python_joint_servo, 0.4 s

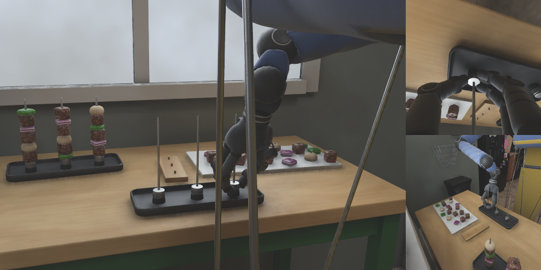R joints 53 39 -93 112 -57 -54 51, 611 -107 39, 36 5 -93, -10 99 2, 16, tips 0 -21 175, 15 17 177, -15 17 177. Torso joints 944. Camera -246 346 414, 89 -38 -26, -39 -92 2
arm.servo_j([0.933, 0.680, -1.632, 1.958, -0.995, -0.945, 0.886])
arm.gripper.move(0.016)
arm.move_thumb(0.000, -0.021, 0.175)
arm.move_index(0.015, 0.017, 0.177)
arm.move_middle(-0.015, 0.017, 0.177)
torso.move(0.944)

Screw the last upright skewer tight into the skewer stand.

arm.servo_j([0.933, 0.546, -1.606, 1.896, -1.389, -1.020, 1.601])
arm.gripper.move(0.001)
arm.move_thumb(0.000, -0.010, 0.171)
arm.move_index(0.015, 0.006, 0.173)
arm.move_middle(-0.015, 0.008, 0.174)
